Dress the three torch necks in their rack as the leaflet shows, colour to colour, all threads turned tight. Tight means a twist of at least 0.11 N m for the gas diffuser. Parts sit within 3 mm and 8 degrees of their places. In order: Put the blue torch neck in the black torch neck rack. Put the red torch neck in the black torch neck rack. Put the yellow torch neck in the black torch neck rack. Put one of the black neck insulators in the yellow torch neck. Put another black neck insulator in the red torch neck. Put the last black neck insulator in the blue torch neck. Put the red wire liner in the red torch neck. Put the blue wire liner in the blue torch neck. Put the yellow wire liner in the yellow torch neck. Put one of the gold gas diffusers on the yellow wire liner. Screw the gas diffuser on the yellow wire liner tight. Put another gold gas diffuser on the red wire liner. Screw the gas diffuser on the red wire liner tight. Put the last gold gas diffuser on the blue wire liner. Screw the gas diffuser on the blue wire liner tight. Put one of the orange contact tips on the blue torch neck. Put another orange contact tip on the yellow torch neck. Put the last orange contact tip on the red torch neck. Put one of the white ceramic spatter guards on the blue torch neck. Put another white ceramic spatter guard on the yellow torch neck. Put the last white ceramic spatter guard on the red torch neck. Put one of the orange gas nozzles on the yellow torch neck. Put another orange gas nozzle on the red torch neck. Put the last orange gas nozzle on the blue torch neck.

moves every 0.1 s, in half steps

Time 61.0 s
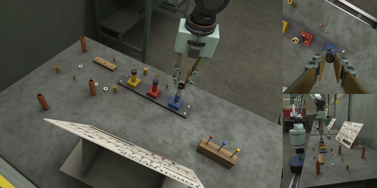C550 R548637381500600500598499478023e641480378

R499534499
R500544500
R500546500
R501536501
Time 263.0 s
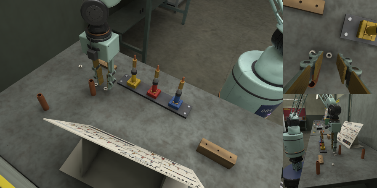C550 R470662401501600500589499454041e554495410

R500522500
hold
hold
hold
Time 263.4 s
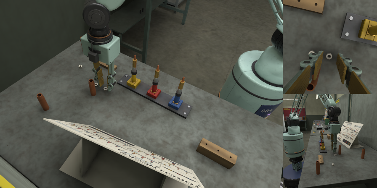C550 R470664401500600500589500454041e553496410

R499518501500500500503
R499534501500500500460
R499530501
hold
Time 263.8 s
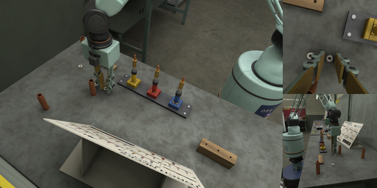C550 R470669401501600500589499454023e551499410

R500498500
hold
hold
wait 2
R500488500
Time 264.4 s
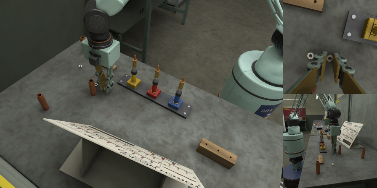C550 R470668401500600500589500454016e551499410

R497478500
R499470501
R499472501
R500472500
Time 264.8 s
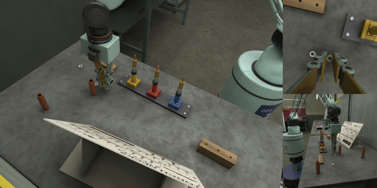C550 R469663402500600500589500454016e553496410

R499472499
R499482499
hold
hold
